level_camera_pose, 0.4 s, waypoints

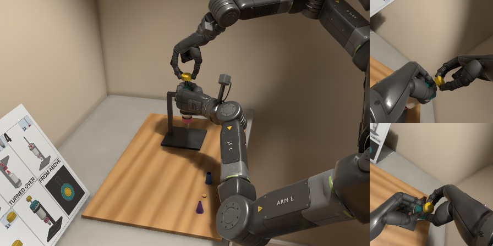R 2 457 1102, 1 100 -1, -95 1 33, 24, tips 15 27 124, 24 66 126, 6 66 125, -11 43 56, -22 41 51. L 0 488 1094, -8 0 100, 100 0 8, 0, tips 16 -37 124, 16 -54 126, 6 -45 63, -10 -43 56, -22 -41 51. Base. Camera 700, 0 49 87, 100 1 0
R500614525501600499405501533024t500500500i500500500m500500500r500500500l500500500 L500622523492500600600500508000t500500500i500500500m500500500r500500500l500500500 B500500500

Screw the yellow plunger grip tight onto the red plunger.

R500614525500600500408500539010t502515496i499493498m500494498l501499501 Lt503475489i505527486l501501500
